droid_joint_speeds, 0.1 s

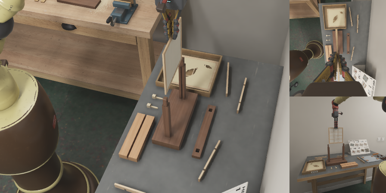R joints 0 34 -2 63 0 85 -68, 732 -4 499, -1 0 -100, 93 -38 0, 5. Torso joints 354. Camera 690 -983 1355, -5 64 -77, 100 -3 -9

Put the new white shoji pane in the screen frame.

[-0.06, 0.02, 0.03, 0.01, -0.10, -0.07, 0.03, 1.00, 0.000]
